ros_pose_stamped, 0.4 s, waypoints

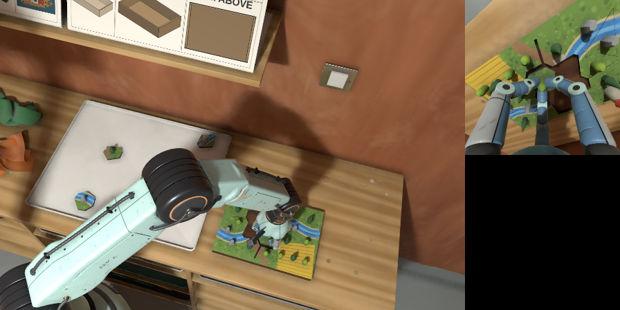R 370 -415 54, 0 1 -100, 86 50 0, 10, tips 0 -13 146, 11 6 146, -12 6 145. Base. Camera -83 -381 1200, 51 10 -85, 27 -96 4
pose: {position: {x: 0.3701, y: -0.4150, z: 0.0543}, orientation: {x: -0.498, y: -0.867, z: -0.003, w: 0.004}}
gripper: {position: 0.0102}
thumb: {thumb_x: 0.0000, thumb_y: -0.0134, thumb_z: 0.1459}
index: {index_x: 0.0110, index_y: 0.0062, index_z: 0.1459}
middle: {middle_x: -0.0116, middle_y: 0.0064, middle_z: 0.1455}
base: {forward: 0.0000, left: 0.0000, turn_left: 0.000}

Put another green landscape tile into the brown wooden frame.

pose: {position: {x: 0.3682, y: -0.4164, z: 0.0416}, orientation: {x: -0.498, y: -0.867, z: -0.003, w: 0.003}}
gripper: {position: 0.0000}
thumb: {thumb_x: 0.0000, thumb_y: 0.0007, thumb_z: 0.1387}
index: {index_x: -0.0059, index_y: -0.0038, index_z: 0.1349}
middle: {middle_x: 0.0036, middle_y: -0.0034, middle_z: 0.1354}
base: {forward: -0.0001, left: 0.0000, turn_left: 0.000}
